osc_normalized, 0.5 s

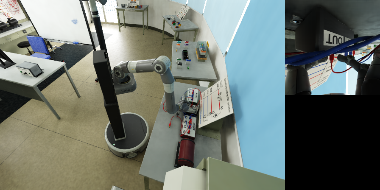R 643 -290 73, 90 22 -37, -23 97 2, 26, tips 0 -26 158, 30 123 158, 0 24 160, -30 122 159. Base. Camera -4 -1008 1062, 16 70 -70, 97 -25 -3

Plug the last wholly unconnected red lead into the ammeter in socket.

[-0.101, -0.043, 0.036, 0.000, 0.000, 0.000, 0.67, 0.000, 0.000, 0.000, 0.000, -0.015, 0.010, 0.000, -0.006, -0.002, 0.000, 0.000, 0.000, 0.000, 0.000, 0.000]
